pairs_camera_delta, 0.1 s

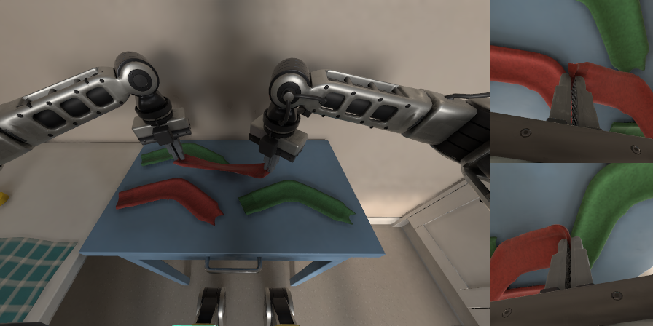R 64 8 427, -4 65 76, 80 48 -37, 2. L -181 -22 454, 5 65 75, 96 -25 15, 4. Base. Head 0 48. Camera 556, 0 -67 -74

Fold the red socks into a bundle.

R: position x=-49 y=+15 z=-12 rotation rx=+0.0 ry=-0.2 rz=+0.1 grip=-2 | L: position x=-50 y=+16 z=-12 rotation rx=-0.3 ry=-0.1 rz=+0.1 grip=+2 | base forward=+0 left=+0 turn_left=+0.0 | head pan=+0.1 tilt=+0.0
